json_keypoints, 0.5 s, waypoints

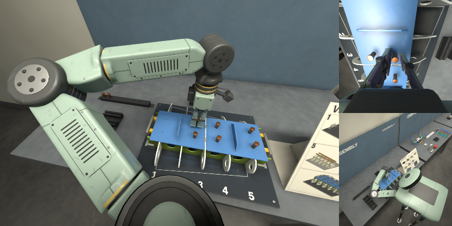R 537 -105 103, 0 0 -100, 98 -20 0, 24. Base. Head 0 49. Camera 234 0 482, 66 0 -75, 0 -100 0
{"arm": {"points": [536.8, -105.0, 222.5, 515.1, -100.7, 102.6, 558.3, -109.6, 102.5]}, "base": [0.0, 0.0, 0.000], "head": [-0.002, 0.849]}

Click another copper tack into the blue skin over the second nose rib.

{"arm": {"points": [537.1, -104.8, 246.9, 515.2, -100.5, 126.9, 558.4, -109.4, 126.9]}, "base": [0.0, -0.1, 0.000]}
